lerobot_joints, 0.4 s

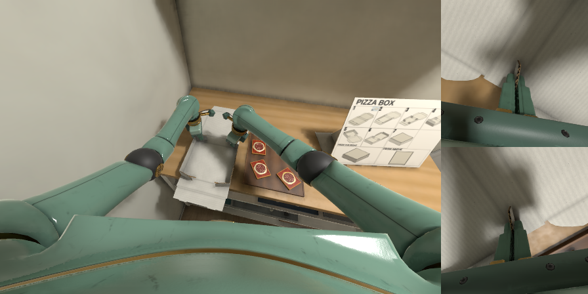R joints 49 3 -57 55 69 -92 10, 514 -38 911, 8 12 -99, 85 -53 0, 3. L joints 44 -3 -15 46 47 -102 -36, 548 128 911, 2 -14 -99, -99 -16 0, 2. Torso joints 487. Base. Camera 97 4 1512, 55 3 -83, 5 -100 0
{"right_j1.pos": 48.6, "right_j2.pos": 3.4, "right_j3.pos": -56.6, "right_j4.pos": 55.5, "right_j5.pos": 69.1, "right_j6.pos": -92.2, "right_j7.pos": 10.1, "right_grip.pos": 2, "left_j1.pos": 44.1, "left_j2.pos": -3.1, "left_j3.pos": -15.1, "left_j4.pos": 46.4, "left_j5.pos": 47.3, "left_j6.pos": -102.4, "left_j7.pos": -36.2, "left_grip.pos": 2, "t1.pos": 487.1, "forward.pos": 0.0, "left.pos": 0.0, "turn_left.pos": 0.0}

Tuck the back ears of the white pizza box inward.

{"right_j1.pos": 49.0, "right_j2.pos": 3.7, "right_j3.pos": -57.5, "right_j4.pos": 55.5, "right_j5.pos": 72.5, "right_j6.pos": -93.3, "right_j7.pos": -6.8, "right_grip.pos": 8, "left_j1.pos": 44.3, "left_j2.pos": -2.2, "left_j3.pos": -16.9, "left_j4.pos": 46.4, "left_j5.pos": 51.2, "left_j6.pos": -105.4, "left_j7.pos": -51.4, "left_grip.pos": 4, "t1.pos": 487.1, "forward.pos": 0.2, "left.pos": 0.0, "turn_left.pos": 0.0}
